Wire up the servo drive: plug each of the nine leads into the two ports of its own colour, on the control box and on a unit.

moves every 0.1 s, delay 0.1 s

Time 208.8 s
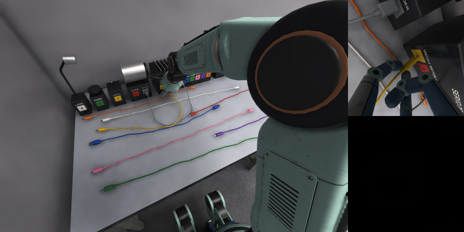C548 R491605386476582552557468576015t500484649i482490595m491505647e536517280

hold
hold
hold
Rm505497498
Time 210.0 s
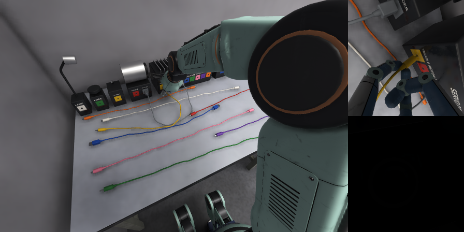C548 R491604385476582552557468576010t500484649i482490595m499500643e536517280

Rm498504502
Rm496505503
Rm495504503
Rm498500501
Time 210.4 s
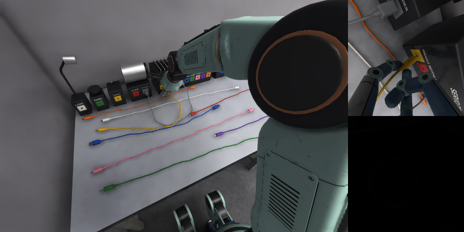C548 R491604386476582552557468576012t500484649i482490595m496504645e536517280

Rm500498499
R500501499m502497499
R500503499
R501503500
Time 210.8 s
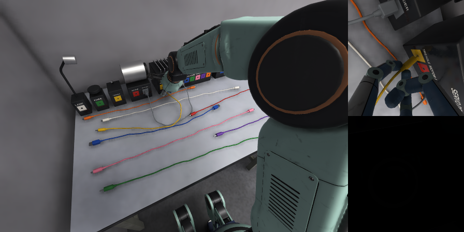C548 R491604385476582552557468576012t500484649i482490595m495503645e536517280

R501503501
R501503501m501499499
R501503501
Rm501499498
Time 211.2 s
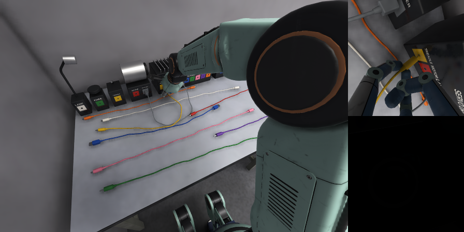C548 R492606386476582552557468576012t500484649i482490595m496502644e536517280

Rm501499498
hold
Rm500500501
hold
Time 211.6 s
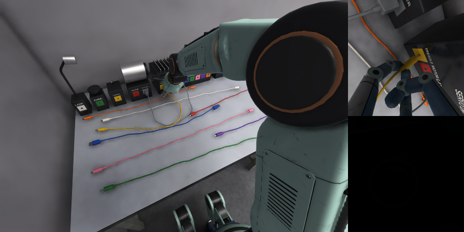C548 R492606386476582552557468576011t500484649i482490595m497501642e536517280

Rm491506504
Rm490506501
Rm490506501
Rm489506501
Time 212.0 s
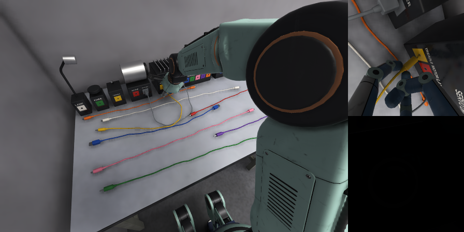C548 R492606386476582552557468576017t500484649i482490595m490506645e536517280

Rm490506502
Rm493504501
hold
hold
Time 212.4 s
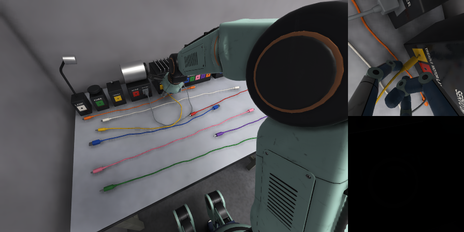C548 R492606386476582552557468576025t500484649i482490595m479512646e536517280

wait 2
R499499499
R498498498
R498493498
R498488497
R499484496
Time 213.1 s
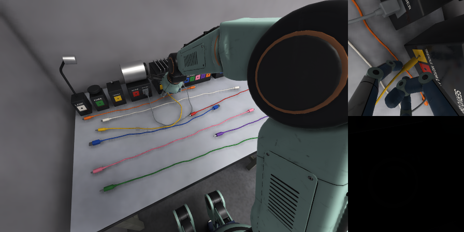C548 R491605385476582552557469576025t500484649i482490595m479512646e536517279

R500482494
R501484494
R502488494
R501492496
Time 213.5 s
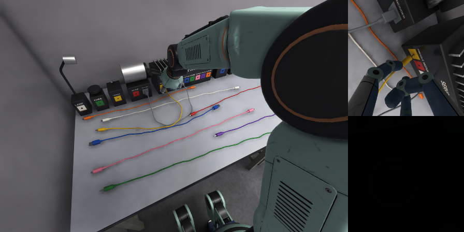C548 R491597383476582552557468576025t500484649i482490595m479512646e538515275

R501495498
R501498499
hold
hold
